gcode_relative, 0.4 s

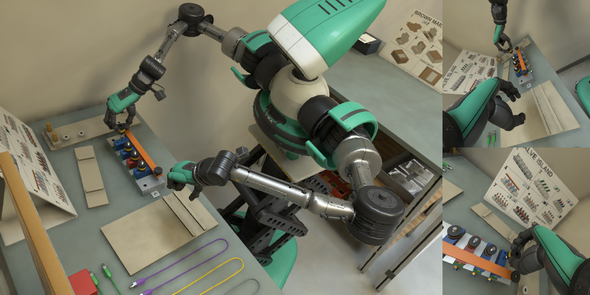R 504 -251 976, 0 -2 -100, 100 2 0, 16, tips 15 32 124, 23 60 125, 6 65 125, -10 43 56, -22 41 51. L 446 92 1012, 1 -1 -100, -28 96 -1, 34, tips 15 -23 124, 23 -71 125, 6 -71 125, -10 -40 66, -21 -39 60. Base. Camera 800 638 1801, -46 -57 -68, -85 50 16

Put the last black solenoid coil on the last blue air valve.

T1 G91 G1 X0.1 Y1.2 Z-9.4 A-0.5 B-0.1 C0.5 S1.3
